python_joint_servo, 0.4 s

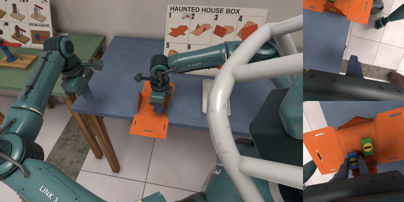R joints 99 6 -107 76 -77 77 9, 492 18 26, 0 0 -100, 84 -54 0, 25. L joints 94 41 -81 70 99 -102 -91, 543 259 129, -9 -14 -99, -84 54 0, 0. Torso joints 256. Base. Camera 30 216 627, 63 -22 -74, -37 -93 -3
right.servo_j([1.734, 0.110, -1.863, 1.323, -1.341, 1.347, 0.159])
right.gripper.move(0.025)
left.servo_j([1.647, 0.713, -1.420, 1.228, 1.731, -1.785, -1.585])
left.gripper.move(0.000)
torso.move(0.256)
base.move(0.000, 0.000, 0.000)

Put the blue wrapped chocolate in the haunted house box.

right.servo_j([1.714, 0.107, -1.874, 1.320, -1.356, 1.329, 0.161])
right.gripper.move(0.017)
